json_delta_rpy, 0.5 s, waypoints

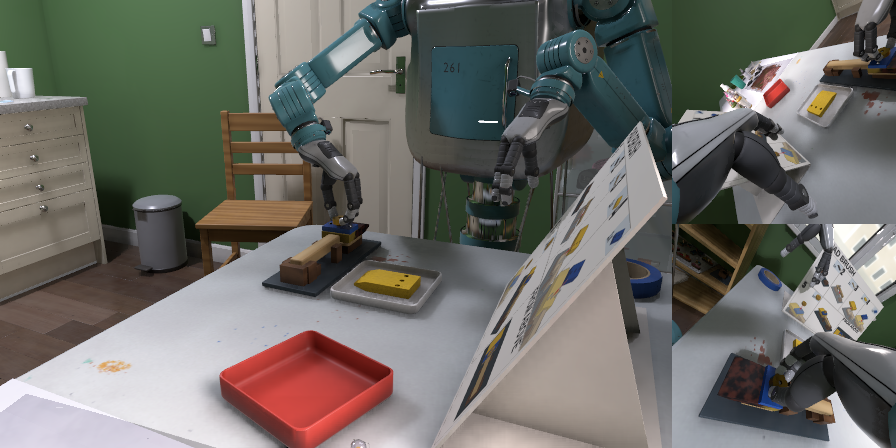R 493 -53 816, 0 0 -100, 6 100 0, 19, tips 16 32 123, 21 65 125, 4 66 124. L 388 232 891, 0 0 -100, -100 0 0, 96, tips 15 12 123, 21 -106 124, 4 -106 125. Base. Camera 1188 586 1098, -70 -65 -30, -68 73 -2

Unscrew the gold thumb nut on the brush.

{"right": {"position": {"x": 2.6, "y": -0.3, "z": 0.0}, "rotation": {"roll": -0.4, "pitch": 0.1, "yaw": 28.4}, "grip": 0.04, "thumb": {"thumb_x": 0.5, "thumb_y": 20.6, "thumb_z": -7.5}, "index": {"index_x": -1.0, "index_y": -15.0, "index_z": -5.0}, "middle": {"middle_x": 0.2, "middle_y": -7.5, "middle_z": -2.8}}, "left": {"position": {"x": 0.0, "y": -0.1, "z": 0.0}}}
